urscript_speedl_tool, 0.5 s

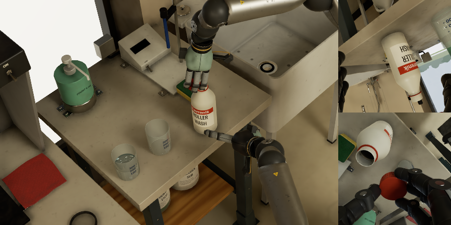R -52 1195 1192, -20 98 5, -1 5 -100, 33, tips 0 -28 144, 23 9 147, 0 23 146, -23 6 146. L 49 1335 1092, -40 53 75, -89 -42 -17, 126, tips 0 76 145, 23 -74 147, 0 -74 147, -23 -74 147. Camera 1465, -8 74 67, 99 11 0

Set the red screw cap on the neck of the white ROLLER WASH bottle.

speedl(in_tool([0.038, -0.088, 0.019, -0.02, 0.15, 0.12]), a=5) # right
rq_move(218) # right
set_thumb([0.000, 0.000, 0.000]) # right
set_index([0.000, 0.000, 0.000]) # right
set_middle([0.000, 0.000, 0.000]) # right
set_ring([0.000, 0.002, 0.001]) # right
speedl(in_tool([-0.053, 0.016, 0.139, -0.15, -0.49, -0.94]), a=5) # left
rq_move(0) # left
set_thumb([0.000, 0.000, 0.000]) # left
set_index([0.000, 0.000, 0.000]) # left
set_middle([0.000, 0.000, 0.000]) # left
set_ring([0.000, 0.000, 0.000]) # left
